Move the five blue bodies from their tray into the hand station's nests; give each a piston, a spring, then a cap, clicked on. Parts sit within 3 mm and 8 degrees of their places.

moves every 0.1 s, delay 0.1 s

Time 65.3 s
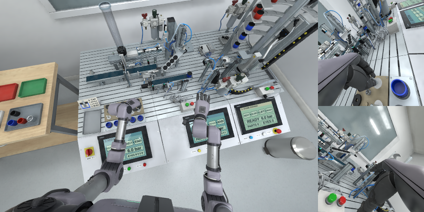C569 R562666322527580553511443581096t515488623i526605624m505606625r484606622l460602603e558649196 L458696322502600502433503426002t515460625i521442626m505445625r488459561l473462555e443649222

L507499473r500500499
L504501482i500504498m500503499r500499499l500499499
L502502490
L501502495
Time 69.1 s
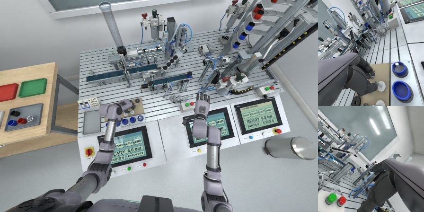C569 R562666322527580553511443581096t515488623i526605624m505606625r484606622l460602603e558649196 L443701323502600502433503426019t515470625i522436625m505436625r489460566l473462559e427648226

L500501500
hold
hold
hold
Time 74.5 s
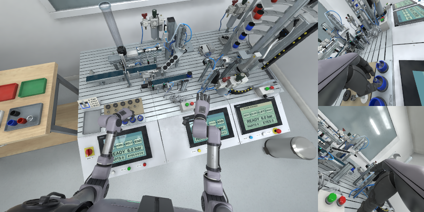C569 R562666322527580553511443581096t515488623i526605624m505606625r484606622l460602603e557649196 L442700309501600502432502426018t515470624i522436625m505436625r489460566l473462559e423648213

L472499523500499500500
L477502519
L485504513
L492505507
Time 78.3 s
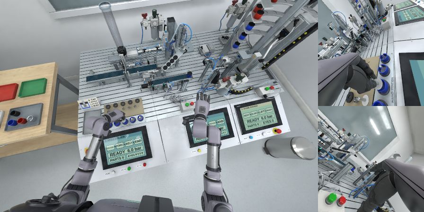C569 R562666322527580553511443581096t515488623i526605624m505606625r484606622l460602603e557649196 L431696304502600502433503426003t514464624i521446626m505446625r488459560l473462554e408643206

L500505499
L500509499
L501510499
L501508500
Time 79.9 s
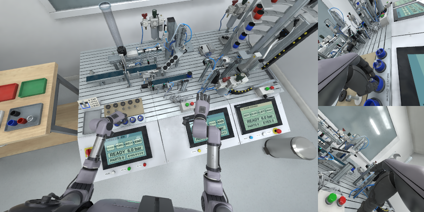C569 R562666322527580553511443581096t515488623i526605624m505606625r484606622l460602603e557649196 L431706303502600502433503426017t515470624i522437626m505438625r489460562l473462556e411645207

L500497500i500500499m500499500r500500502
L500491500l500500501
L496486503r500500501
L486487512
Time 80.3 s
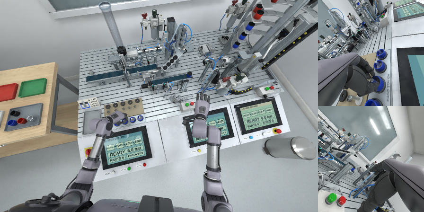C569 R562666322527580553511443581096t515488623i526605624m505606625r484606622l460602603e557649196 L431703304502600502433503426019t515470624i522436625m505437625r489460565l473463559e410644207

L476491520
L471495525
L472499523
L477501519
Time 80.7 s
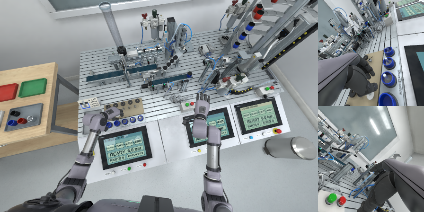C569 R562666322527580553511443581096t515488623i526605624m505606625r484606622l460602603e558649196 L421700312502600502433503426019t515470624i522436625m505436625r489460566l473463559e401641216

L484501513
L491501508
L495501504
L498501501
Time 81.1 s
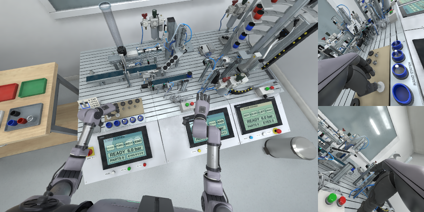C569 R562666322527580553511443581096t515488623i526605624m505606625r484606622l460602603e558649196 L414700317502600502433503426019t515470624i522436625m505436625r489460566l473463559e398639221

L499501500
hold
hold
hold
L500506499
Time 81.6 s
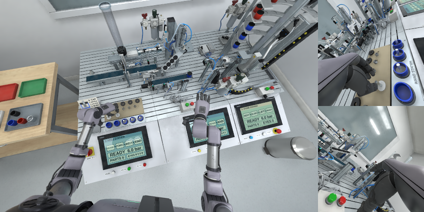C569 R562666322527580553511443581096t515488623i526605624m505606625r484606622l460602603e557649196 L414701318502600502433503426019t515470624i522436625m505436625r489460566l473463559e398639221

L499511499500501501500
L500512500
L500511500500500500500t500498500i500501500m500502500
L500508500t500495500i500504500m500505500
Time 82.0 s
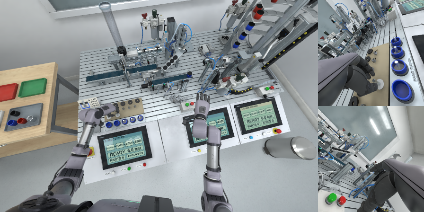C569 R562666322527580553511443581096t515488623i526605624m505606625r484606622l460602603e557649196 L414704317501600502432502427019t515470624i522436625m505436625r489460566l473463559e400640222

L500505500t500495500m500505500
Lt500495500i500504500m500505500
Lt500495500i500504500m500505500
Lt500495500i500504500m500505500
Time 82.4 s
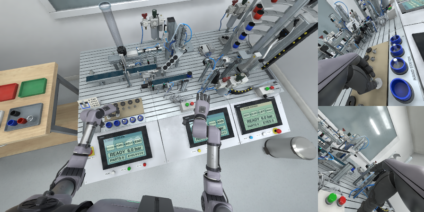C569 R562666322527580553511443581096t515488623i526605624m505606625r484606622l460602603e557649196 L414707317502600502432502426007t515464625i522441625m505443626r489460566l473463559e401641222

Lt500495500i500504500m500506500
Lt500497499i500501500m500501499
Lt500494497i500502499m500502498r500500498l500500498
L500499500r500500497
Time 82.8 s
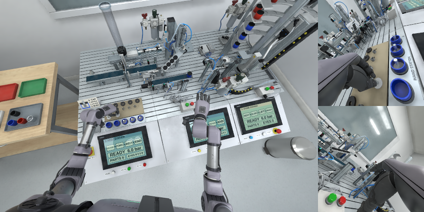C569 R562666322527580553511443581096t515488623i526605624m505606625r484606622l460602603e557649196 L414707317501600502432502426003t515462625i521443626m505446626r489460566l473463559e401641222

L500493500t501493498i500505499m500504499r500500497l500500497
L500486499r500500497
L500479493
L501475486r500499497l500499498
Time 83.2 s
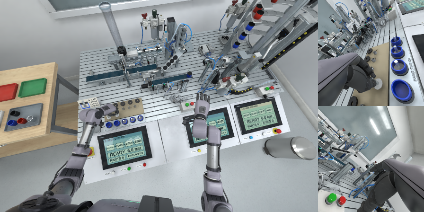C569 R562666322527580553511443581096t515488623i526605624m505606625r484606622l460602603e558649196 L414703317501600502432502426002t515462624i521443626m505446626r489460562l473462556e398639220

L502480476
L504490468
L504498470
L502501477
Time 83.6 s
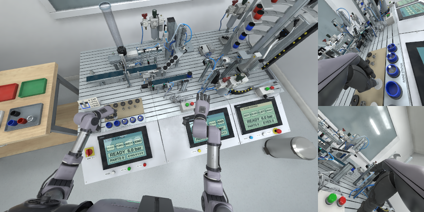C569 R562666322527580553511443581096t515488623i526605624m505606625r484606622l460602603e558649196 L415696306501600502432502426002t515462624i521443626m505446626r488459559l473462554e391635208

L501501487
L501501493
L501501497
L500501498
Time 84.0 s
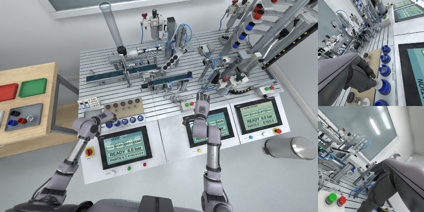C569 R562666322527580553511443581096t515488623i526605624m505606625r484606622l460602603e558649196 L415696301501600502432502426002t515462624i521443626m505446626r488459559l473462554e389633204

hold
hold
hold
L501505500
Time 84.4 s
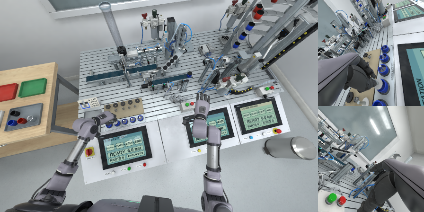C569 R562666322527580553511443581096t515488623i526605624m505606625r484606622l460602603e557649196 L415696300501600502432502426002t515462624i521443626m505446626r488459559l473462554e389633204

L501509500
L501510500
L500509500
L500510500
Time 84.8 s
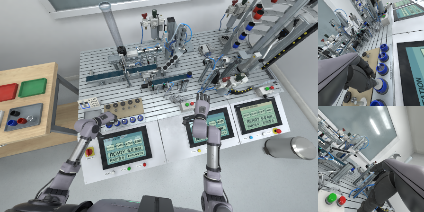C569 R562666322527580553511443581096t515488623i526605624m505606625r484606622l460602603e557649196 L416700300501600502432502426002t515462624i521443626m505446626r488459559l473462554e392635204

L500512500t500495499i500503499m500502499l500500499
L500512500t500498500i500501500m500501500
L500510500t500501500i500499500m500499500l500500501
L500506500l500500501
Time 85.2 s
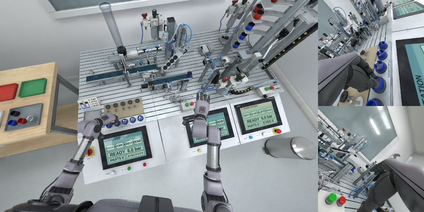C569 R562666322527580553511443581096t515488623i526605624m505606625r484606622l460602603e557649196 L416705300502600502432502426003t515463625i521443626m505446626r488459559l473462554e395637205

Li500499500m500499500
Lt500501500i500499500m500498500
Lt500503500i500497500m500496500
Lt500507500i501494500m500491500r500500502l500500501
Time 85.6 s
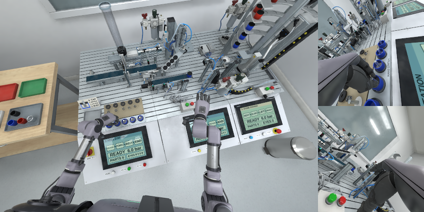C569 R562666322527580553511443581096t515488623i526605624m505606625r484606622l460602603e557649196 L416706300501600502432502426007t515464625i521441626m505443626r488459559l473462555e395637205

Lr500501504l500501503
Lt500503500r500501505l500501504
Li500500499m500499499r500501504
L500498500l500500502
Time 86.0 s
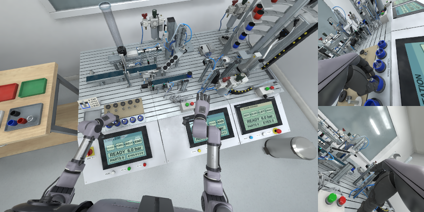C569 R562666322527580553511443581096t515488623i526605624m505606625r484606622l460602603e557649196 L416706300501600502432502426018t515470625i522436626m505436626r489460564l473463558e395637205

L500491500t500501500
L496486503i500499500r500500501
L485488510
L475491517
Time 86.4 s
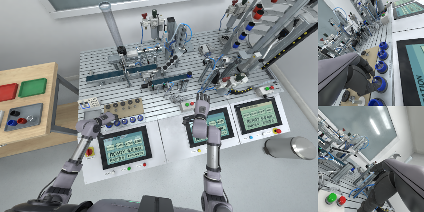C569 R562666322527580553511443581096t515488623i526605624m505606625r484606622l460602603e557649196 L413701302501600502432502426019t515470625i522436625m505436625r489460566l473462559e391635206

L468495522
L467499522
L474500517
L482501512
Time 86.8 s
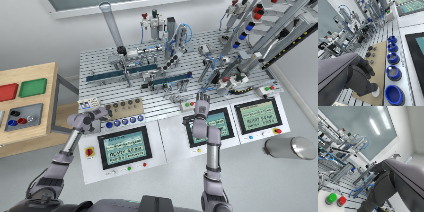C569 R562666322527580553511443581096t515488623i526605624m505606625r484606622l460602603e558649196 L401700310502600502432502426019t515471625i522436625m505436625r489460566l473462559e385631214

L489502508
L494502504
L497501501
L499500500
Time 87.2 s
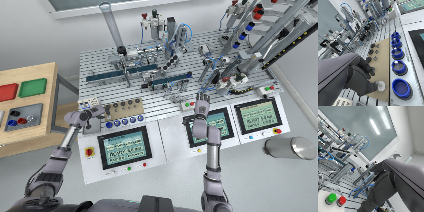C569 R562666322527580553511443581096t515488623i526605624m505606625r484606622l460602603e557649196 L397701313502600502432502426019t515471625i522436625m505436625r489460566l473462559e384630218

hold
hold
hold
L500506500
L499511500
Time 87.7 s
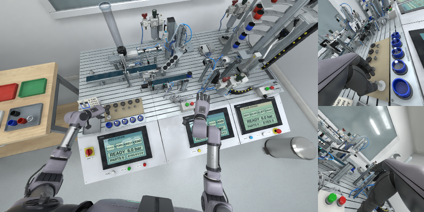C569 R562666322527580553511443581096t515488623i526605624m505606625r484606622l460602603e557649196 L397701313501600502432502426019t515471625i522436625m505436625r489460566l473462559e384630219

L500513500500499500500
L500511500t500497499i500501500m500501500
L500508500t500493499i500504500m500504500
L499504501t500494500
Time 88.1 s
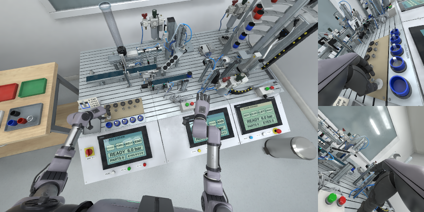C569 R562666322527580553511443581096t515488623i526605624m505606625r484606622l460602603e557649196 L397706313502600502433502426015t515468624i522437625m505438625r489460566l473462559e388633220

L499502500i500504500m500504500
Lt500496500i500504500m500504500
Lt500495500i500505500m500504500
Lt500495500i500505500m500504500
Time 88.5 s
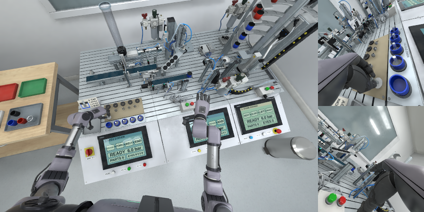C569 R562666322527580553511443581096t515488623i526605624m505606625r484606622l460602603e557649196 L397707313502600502433502426005t515463625i521442626m505443625r489460566l473462559e388633220

Lt500501500i500500499m500504500
Li500499499m500505500
L500499500t501495499i500503500m500500499
L500494500t501491498i500505500m500501499r500500498l500500499
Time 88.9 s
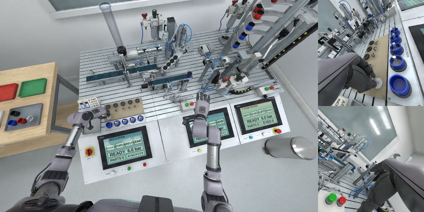C569 R562666322527580553511443581096t515488623i526605624m505606625r484606622l460602603e557649196 L397707313501600502433502426004t515463625i521442625m505447625r489460566l473462559e388633220

L500487499m500500499r500500497l500500498
L501478494t501494498m500502499r500500497l500500497
L503475488r500500497
L505481478r500499498l500499498
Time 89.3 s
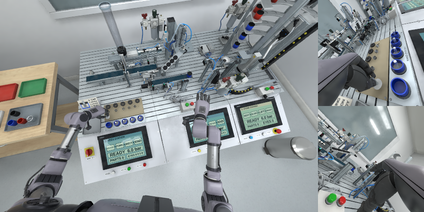C569 R562666322527580553511443581096t515488623i526605624m505606625r484606622l460602603e558649196 L397698310501600502433502426002t515461625i521442626m505446625r489460562l473462557e382628215

L507489470i500505498
L508497472t501493498i500506498r500499499l500499499
L506500478r500499498l500500499
L503502487l500500498
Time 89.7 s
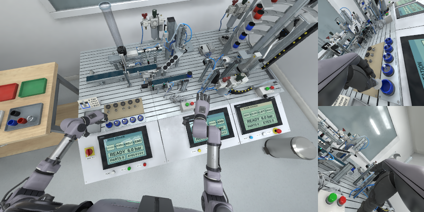C569 R562666322527580553511443581096t515488623i526605624m505606625r484606622l460602603e558649196 L400696299501600502433502426002t514461625i521443626m505446625r488459560l473461555e375620206

L501502492
hold
L501501499
hold
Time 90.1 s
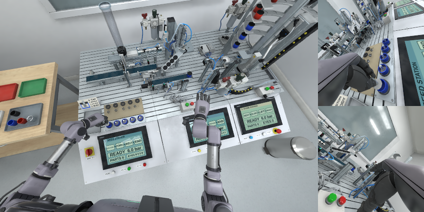C569 R562666322527580553511443581096t515488623i526605624m505606625r484606622l460602603e558649196 L400696297501600502433502426002t514461625i521443626m505446625r488458559l473461553e374620204

hold
hold
L501504499
L502508498
L502509498
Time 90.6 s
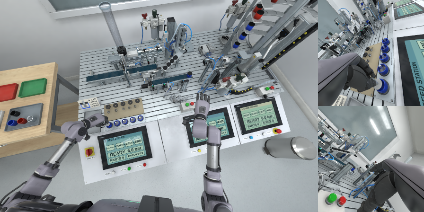C569 R562666322527580553511443581096t515488623i526605624m505606625r484606622l460602603e558649196 L401698296502600502433502426002t514461625i521443626m505446625r488458559l473461553e376621204

L500509500
L500511500
L500513500t501495499i500504499m500501500
L500513500t500498500i500502500
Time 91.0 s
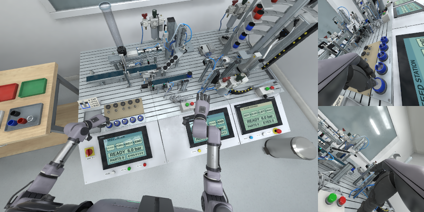C569 R562666322527580553511443581096t515488623i526605624m505606625r484606622l460602603e557649196 L401703296502600502433502426002t514461625i521443626m505446625r488458559l473461553e380625204

L500510500t500501500i500499500m500499500
L500505500
Lm500499500
Lt500501500i500499500m500498500
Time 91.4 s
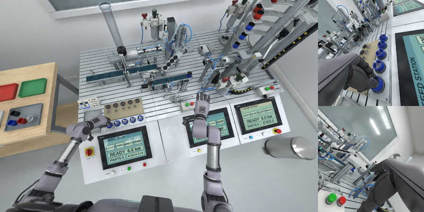C569 R562666322527580553511443581096t515488623i526605624m505606625r484606622l460602603e557649196 L401706296502600502433502426004t514463625i521442626m505445625r488458559l473461553e382627204

Lt500503500i500497500m500496500
Lt500507500i501494500m500492500r500501502l500500502
Li500495499r500501504l500501504
Lt501504499r500501505l500501504
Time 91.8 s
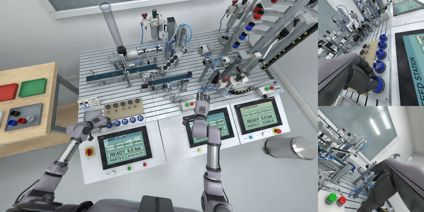C569 R562666322527580553511443581096t515488623i526605624m505606625r484606622l460602603e557649196 L401706296501600502433502426016t514468625i522437626m505438625r489459561l473462556e382627204

Ll500501503
L500498500t501501500m500499500r500500502l500500502
L500491500t500505500i500496500m500496500
L499486504500501500500m500495500r500500501l500500501
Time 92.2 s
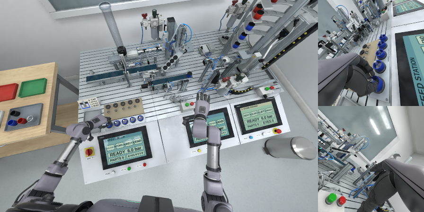C569 R562666322527580553511443581096t515488623i526605624m505606625r484606622l460602603e557649196 L401704296501600502433502426021t515471624i522435625m505435625r489460565l473462559e380626204

L496484514
L493488526500502500500
L491493539500504500500
L490499544500504499500
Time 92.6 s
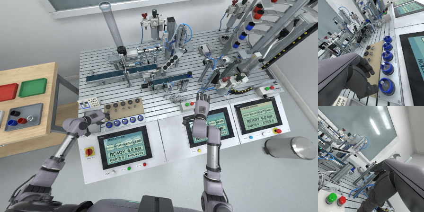C569 R562666322527580553511443581096t515488623i526605624m505606625r484606622l460602603e557649196 L398699307501600502430502428028t515474624i522432625m505432625r489460566l473463559e380627213

L490503544500504500500
L492507535500504500500
L495511524
L496513515
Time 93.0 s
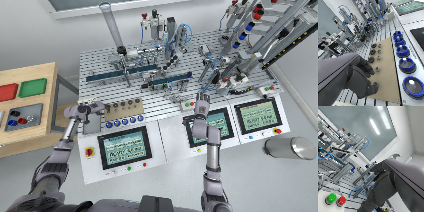C569 R562666322527580553511443581096t515488623i526605624m505606625r484606622l460602603e557649196 L395702322503600501427503432028t515474624i522432625m505432625r489460566l473463559e389632231

L498510506
L500506502501501501500
L500503500
hold
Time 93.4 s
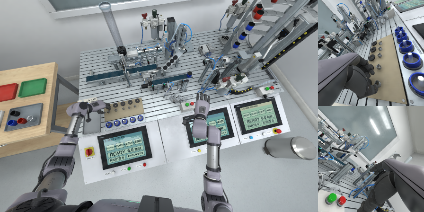C569 R562666322527580553511443581096t515488623i526605624m505606625r484606622l460602603e557649196 L394705324502600502426503433028t515474624i522432625m505432625r489460566l473463559e391633234

hold
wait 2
L499507500
L499514500499499500500
L500515500
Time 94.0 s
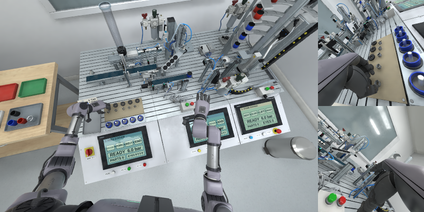C569 R562666322527580553511443581096t515488623i526605624m505606625r484606622l460602603e557649196 L394707324502600502426503432028t515474624i522432625m505432625r489460566l473463559e393634235

L500512500t500499500i500501500m500501500
L499508499t500495500i500505500m500504500
L500504500t500492500i499508500m500508500
L500502500t500496500i500505500m500504500
